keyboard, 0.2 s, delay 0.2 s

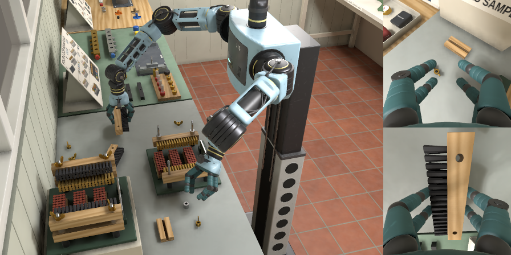R -321 1046 1508, 0 100 0, -98 0 -19, 51, tips 19 -32 131, 19 35 131, -19 35 131, -19 -32 131. L 5 1006 1003, -44 71 -55, -78 0 63, 35, tips 19 26 131, 19 -25 131, -19 -26 131, -19 25 131. Base. Camera 1115, -1 59 81, 100 1 0

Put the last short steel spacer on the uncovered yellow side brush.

R> d1 w1 x15 L> d1 r1 w1 x1 B 33 -9 0.0
